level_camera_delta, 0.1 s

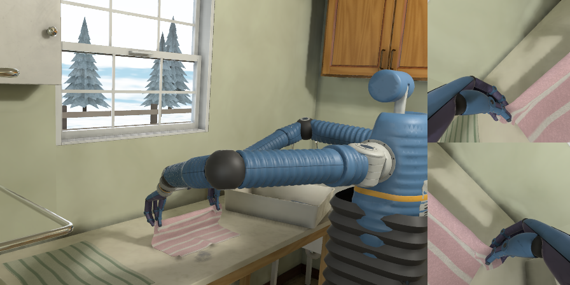R 43 601 1854, 1 100 -2, -73 2 68, 0, tips 15 28 145, 23 45 142, 6 43 143, -10 42 137. L -195 600 1602, 2 100 -1, 74 -2 -67, 2, tips 15 -30 144, 24 -47 143, 5 -46 142, -11 -43 139. Camera 703, 1 16 99, 100 -5 0

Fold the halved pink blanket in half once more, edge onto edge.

R485505519502500501499t501513499i497493497m500495497r500500500 L480504514501500501498t501484499i498508497m500503498r500502499
